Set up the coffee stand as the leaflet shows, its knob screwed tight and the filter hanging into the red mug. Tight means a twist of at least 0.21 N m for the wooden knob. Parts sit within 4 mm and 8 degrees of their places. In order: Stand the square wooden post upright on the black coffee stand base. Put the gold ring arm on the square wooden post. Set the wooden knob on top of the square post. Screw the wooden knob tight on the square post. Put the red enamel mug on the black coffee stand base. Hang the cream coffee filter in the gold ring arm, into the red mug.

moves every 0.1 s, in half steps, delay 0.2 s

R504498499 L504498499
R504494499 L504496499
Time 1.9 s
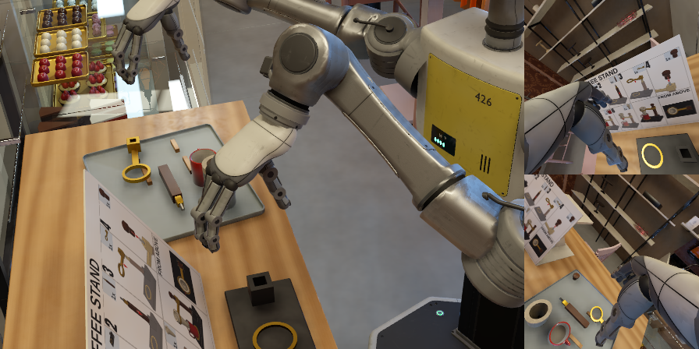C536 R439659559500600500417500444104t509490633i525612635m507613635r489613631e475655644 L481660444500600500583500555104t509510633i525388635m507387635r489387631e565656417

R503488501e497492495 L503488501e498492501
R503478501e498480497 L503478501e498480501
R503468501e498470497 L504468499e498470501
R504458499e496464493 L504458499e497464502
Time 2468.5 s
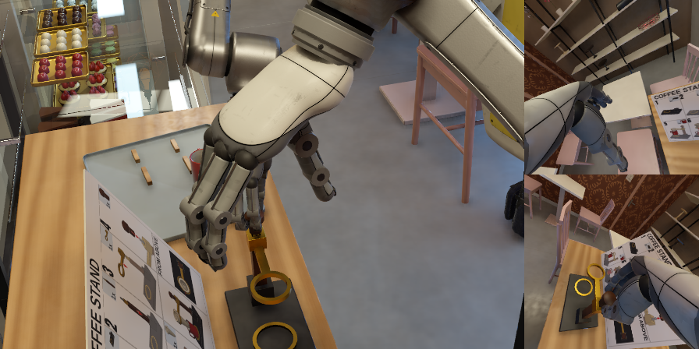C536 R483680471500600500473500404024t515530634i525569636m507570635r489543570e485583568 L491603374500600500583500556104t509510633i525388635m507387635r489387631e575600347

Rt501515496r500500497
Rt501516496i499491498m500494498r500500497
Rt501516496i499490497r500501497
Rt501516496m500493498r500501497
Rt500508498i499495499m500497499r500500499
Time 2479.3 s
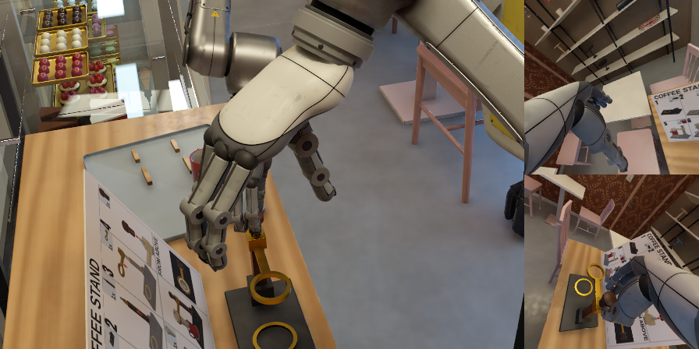C536 R483680471500600500473500404030t515528634i525574635m506573635r489543571e485583568 L491603374500600500583500556104t509510633i525388635m507387635r489387631e575600347

hold
Ri500500499
Rt500509498i499498499m500495498r500501498
Rt501515496i499495499m500493497r500500497
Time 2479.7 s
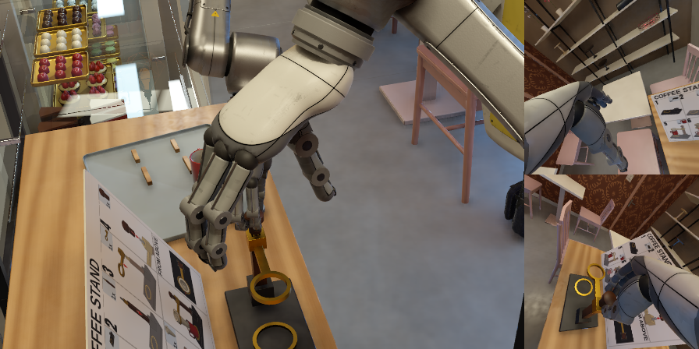C536 R483680471500600500473500404025t515529634i525570635m506570636r489543571e485583568 L491603374500600500583500556104t509510633i525388635m507387635r489387631e575600347

Rt501516495i499493498m500492496r500500497
Rt501517495i499492498m500491496r500500497
Rt501517495m500490497r500500497
Rt501517495r500500497
Rt501518495i499492498r500501497
Rt501518495r500501497
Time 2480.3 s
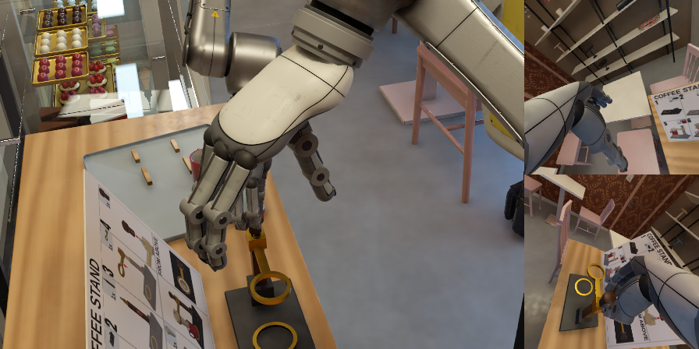C536 R483680471500600500473500404022t515531634i525569635m507569635r489544567e485583568 L491603375500600500583500556104t509510633i525388635m507387635r489387631e575600347

Rt500509498i500496499m500495498r500500499
Rt500500499i500501500m500500499r500499502
Rt500499500m500501500
Rm500501500
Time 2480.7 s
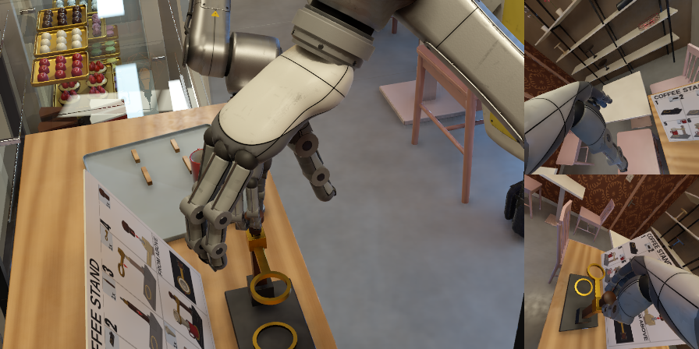C536 R483680471500600500473500404023t515530634i526569635m507569635r489544564e485583568 L491603374500600500583500556104t509510633i525388635m507387635r489387631e575600347

Rt500499500i500501500m500501500
Ri500502500m500501500
Rt499496500i500505500m500504500
Rt500497500i500503500m500504500
Ri500502500m500504500r500500501
Ri500501500m500503500r500500503
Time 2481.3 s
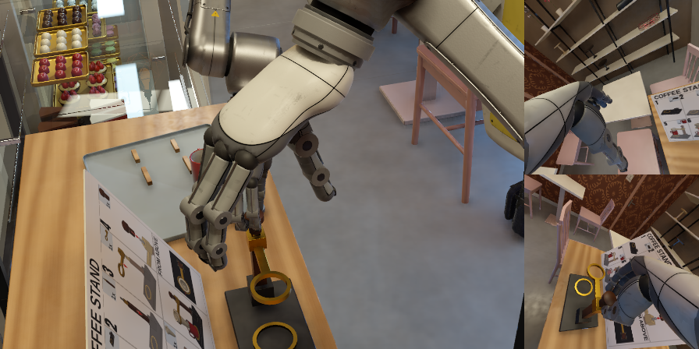C536 R483680471500600500473500404029t515528634i525572635m507572635r489544566e485583568 L491603374500600500583500556104t509510633i525388635m507387635r489387631e575600347

Ri500502500r500500504
Rr500500504
hold
hold
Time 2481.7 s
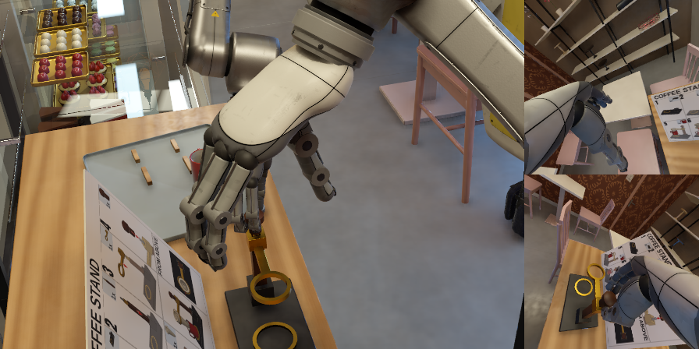C536 R483680471500600500473500404035t514526634i525575635m507577635r489543569e485583568 L491603374500600500583500556104t509510633i525388635m507387635r489387631e575600347

Rt500502501i500498501m500496500r500500501
Rt501504501i500497501m500495500
Ri500496500m500495500
Rt501505500i500494500m500495500
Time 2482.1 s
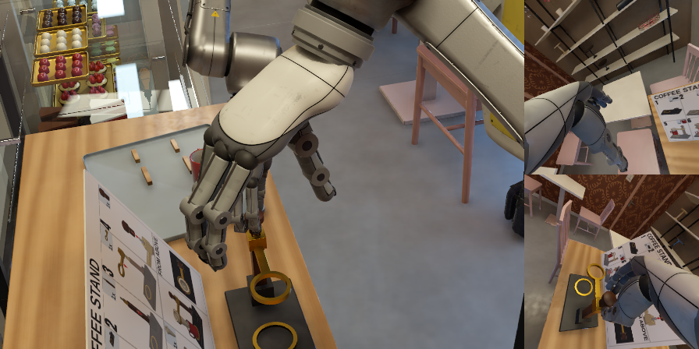C536 R483680471500600500473500404031t515527634i525575636m507574635r489543571e485583568 L491603374500600500583500556104t509510633i525388635m507387635r489387631e575600347

Rt501506498i500496499m500497499
Rt501514496i499494498m500494498r500500497
Rt502522493i499491497m500491496
Rt502522493i499490497m499490496r500500497
